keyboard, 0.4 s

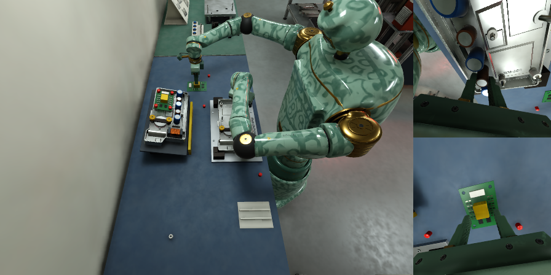R -70 762 910, 0 100 0, -1 0 100, 47. L 167 735 676, 15 95 27, -87 0 50, 23. Base. Camera 819, -1 84 55, 100 1 0

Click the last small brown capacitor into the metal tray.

L> f10 x10
